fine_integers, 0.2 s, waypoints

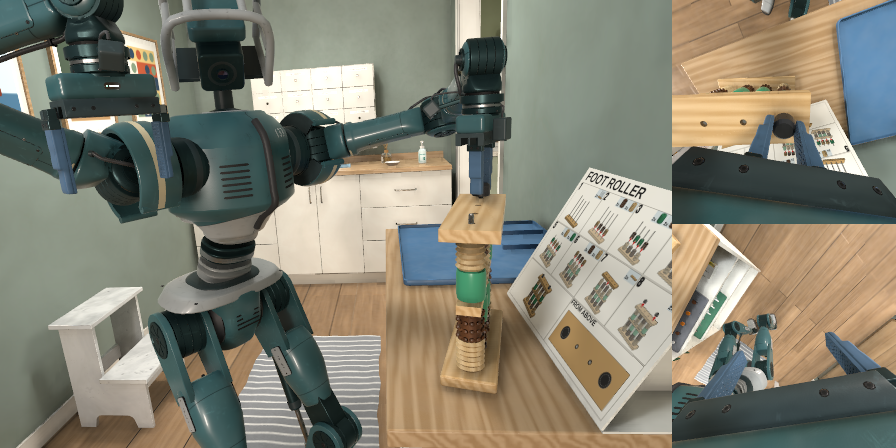R 259 -326 346, 0 0 -100, 0 -100 0, 110. L 505 174 264, 0 0 -100, -9 100 0, 29. Base. Camera 841 -561 408, -66 71 -25, 74 67 -7
25863,-32598,34559,-31413,-2,-18,11000,50506,17362,26412,1408,-31378,-18,2861,0,0,0

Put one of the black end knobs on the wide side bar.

25922,-32594,34549,-31414,0,-12,11000,50541,17360,26260,1480,-31375,-12,2461,15,19,-3
